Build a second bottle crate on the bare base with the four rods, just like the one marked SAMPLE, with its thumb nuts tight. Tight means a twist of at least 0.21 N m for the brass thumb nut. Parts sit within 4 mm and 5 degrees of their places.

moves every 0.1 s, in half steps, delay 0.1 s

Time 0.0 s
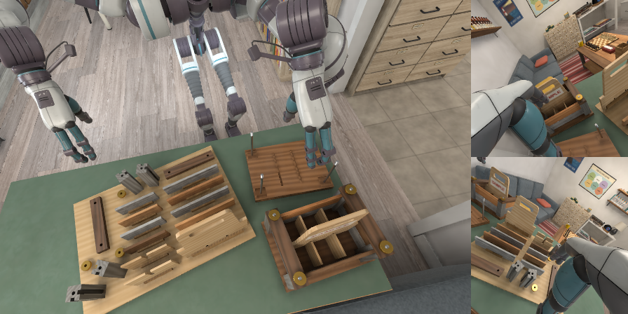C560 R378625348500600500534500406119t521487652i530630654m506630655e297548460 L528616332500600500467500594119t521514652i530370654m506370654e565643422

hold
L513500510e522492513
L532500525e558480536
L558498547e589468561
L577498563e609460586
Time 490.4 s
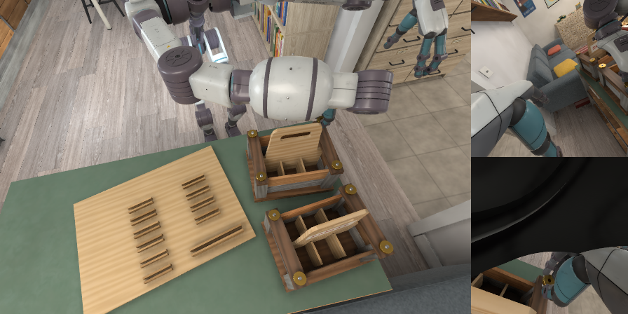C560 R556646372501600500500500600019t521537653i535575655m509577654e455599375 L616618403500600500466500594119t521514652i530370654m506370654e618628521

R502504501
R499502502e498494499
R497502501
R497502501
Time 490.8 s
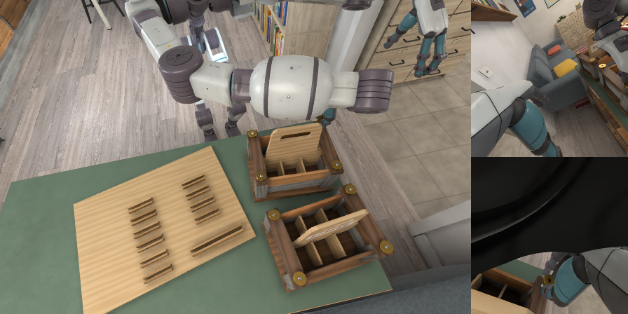C560 R556646372501600500500500600019t521537653i535575655m509577654e456598375 L616618403500600500466500594119t521514652i530370654m506370654e617628521

R497502498
hold
R499502497t505527491i496486495m500486494
R499502497
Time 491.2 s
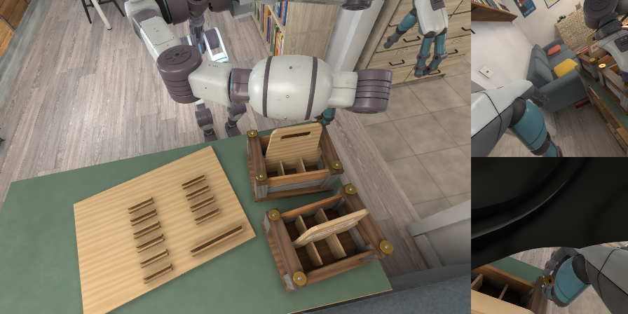C560 R556646372501600500500500600018t521537653i534574654m509577655e455598374 L616618403500600500466500594119t521514652i530370654m506370654e617628522

R500502496t504526491m499487494
R502500497t502524492i498488495m499488495
R503500499t502525492i498487495
R504500500t502528490i498485494m499486493
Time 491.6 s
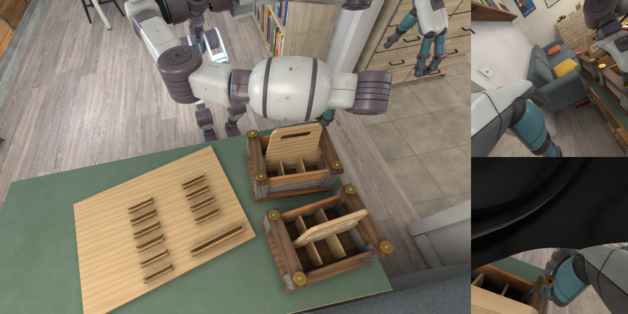C560 R556646372501600500500500600018t523537653i533574654m509577654e455598375 L616618403500600500466500594119t521514652i530370654m506370654e617628522

R504500500t502532488i498484494m499484493
R503500502t502533487i498483493
R502500501
R500502500i497483494
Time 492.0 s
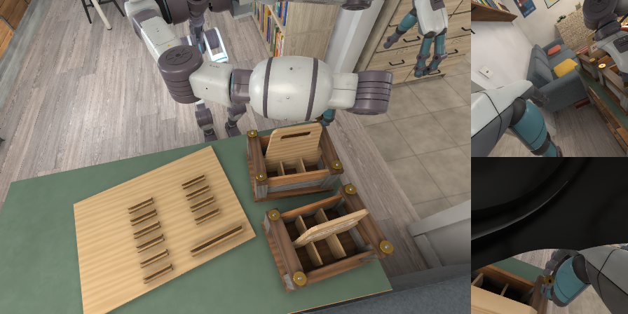C560 R556646372500600500500500600018t523537653i534574654m509577654e455598375 L616618403500600500466500594119t521514652i530370654m506370654e617628521

hold
R500504500t501530489i497485495
Rt500523493i497488496m499487495
Rm499488495
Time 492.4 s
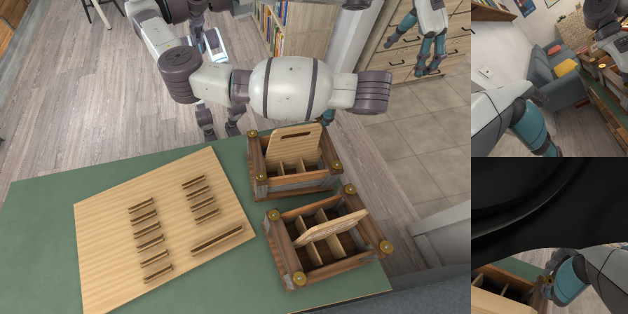C560 R556647372501600500500500600017t523538653i534574654m509577655e455599375 L616618403500600500466500594119t521514652i530370654m506370654e617628522

Rt500523493
Rt500527491i498487495m500486494
R502502501t501532488i498484494m499484492
R502508501t502533488m499483492
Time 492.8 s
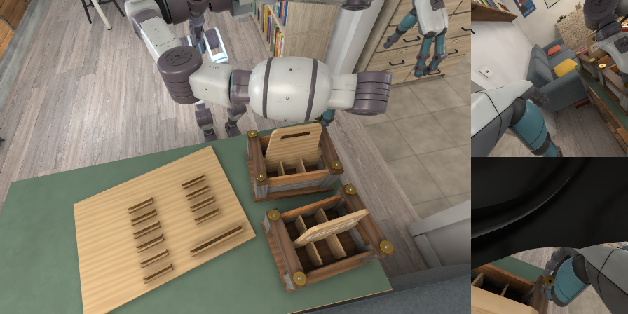C560 R556647372501600500500500600018t522537653i533574654m509577655e455599374 L616618403500600500466500594119t521514652i530370654m506370654e617628522

R500512500t502533487
R502514501
R503510499t502531489i496486495m499484493
R502506501t501530489
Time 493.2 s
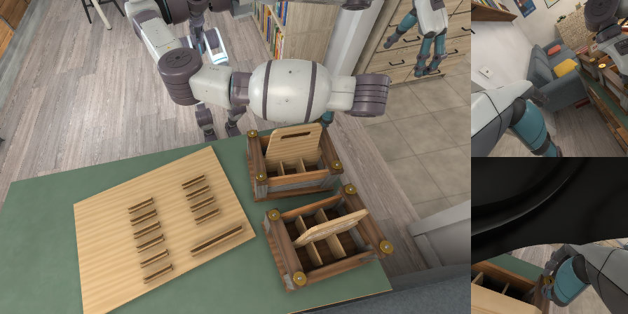C560 R556649372500600500500500600017t522537653i534573654m509577654e455600374 L616618403500600500466500594119t521514652i530370654m506370654e617628522

R502504501t502533488i496484494m499483492
hold
Ri498484494
R503500499500506500500t501532488i498485494m500484493
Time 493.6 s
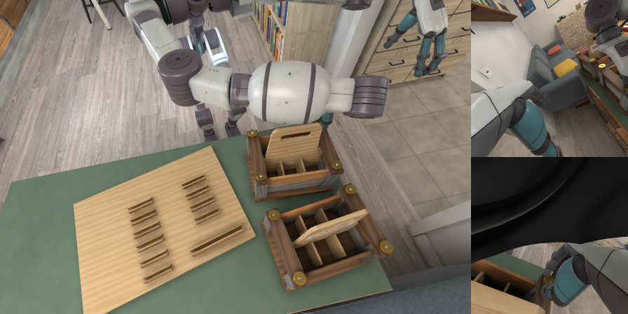C560 R556650372501600500500500600018t522537653i533573654m508577654e455601374 L616618403500600500466500594119t521514652i530370654m506370654e617628521

R503500499500534500500t501530489i498486494m500485493e464492482
R501500498502562501500t500529490i497487495m500486494
R501500498503574499500t500528490i497488495
R500498500504578498500t500527491m499486494e407490465
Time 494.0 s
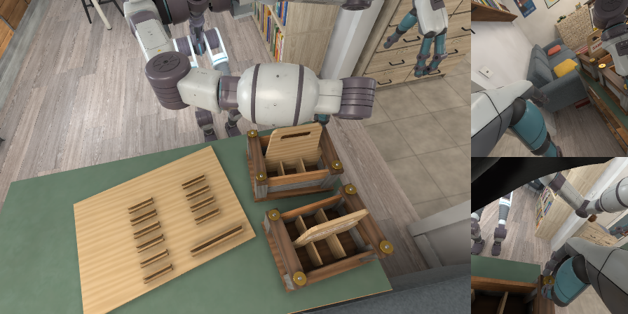C560 R556650372499600500531500595018t521537653i534573654m510577654e447600371 L616618403500600500466500594119t521514652i530370654m506370654e618628522

R500498500502578497500i498488496
R500498500502578497500e409466477
R499498502503576495500
R499498502502574497500e432442493
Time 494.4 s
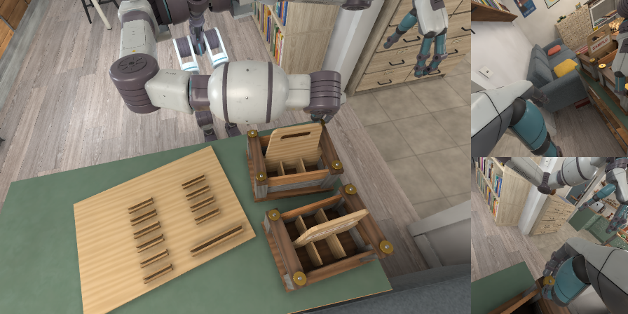C560 R556650372500600501578499563018t520537653i534572654m510578654e429595365 L616618403500600500466500594119t521514652i530370654m506370654e618628522

R497498501502572497500
R498498499501568498500t504526491i498490496e464404514
R497498498500562500500
R496500495500558500500
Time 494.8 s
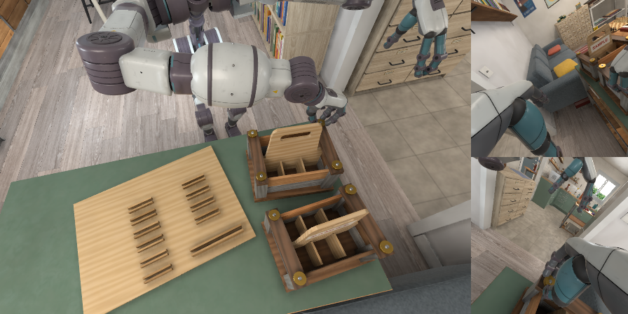C560 R556650373502600501599498516018t519537653i534572654m510579655e418579365 L616618403500600500466500594119t521514652i530370654m506370654e617628522

R494498494500556500500t505527491i498489496m498483493e507412532
R494498494499554502500t503521494i498491497m499487495e513440526
R497500494497554501500t500507499i499496499m500495499e512468516
R497500494497550501500t499499500i500499500m501500500e509492505
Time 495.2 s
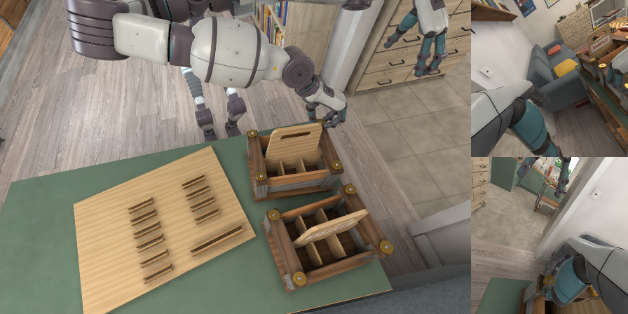C560 R556650372502600501597499475018t520538653i534574654m510579655e420562371 L616618404500600500466500594119t521514652i530370654m506370654e618628522

R498500496498532503500t499499500i500500499e508508498
R498502499500514504500t499499499i499500499m500500499e507516495
Rt499499499i499500499m500500499
R498502499t499497500i499502500m500502500
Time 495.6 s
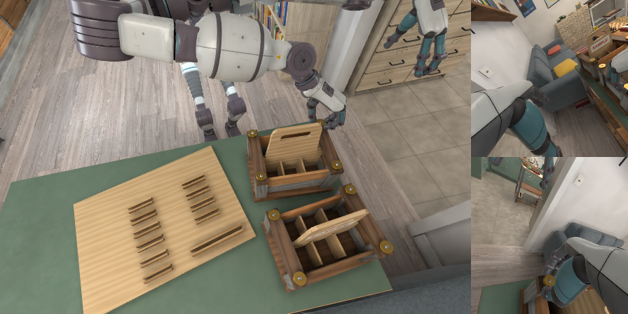C560 R556650372500600501590500456022t520536653i534576654m510581655e422563371 L616618403500600500466500594119t521514652i530370654m506370654e617628521

R498500499499500502500t500493500i499508500m499506500
Rt501492501i500514500m499510500
Ri499514500m499507500
Rt502498500i500506500m499502499
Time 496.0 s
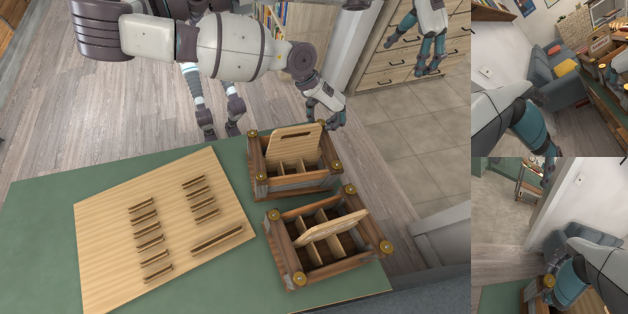C560 R556650372500600500590500456038t520529653i534586654m510589655e422563371 L616618403500600500466500594119t521514652i530370654m506370654e618628521

R500500500500494500500i500499500m500498500e491514492
R499498502498470499500t501500500m500498500e474558473
R500500500499448497500
R498502496500440496500
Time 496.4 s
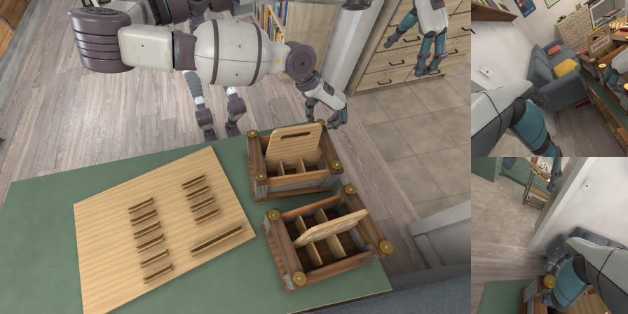C560 R556649373500600499596500470040t521528653i534588654m509588655e420568369 L616618404500600500466500594119t521514652i530370654m506370654e618628521

R499500497500438496500
R500498500502436497500
R498500499502434497500e506586485
R498500499502430497500
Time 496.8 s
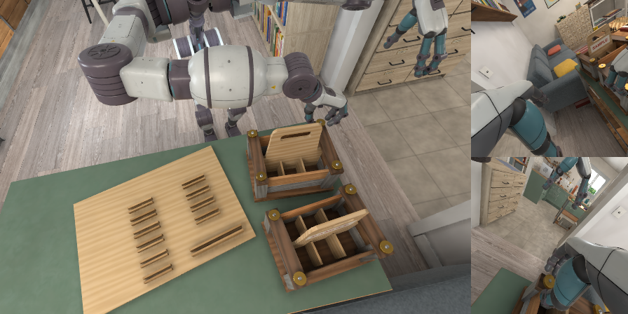C560 R556649372503600500598497517040t521528653i534588654m509588655e416586364 L616618403500600500466500594119t521514652i530370654m506370654e618628521

R501500503502426497500
R502502504503418499500e567568509
R504500505501410498500i500501500m500499500
R505498503500404500500t500503500i500497500m500496500e610530529
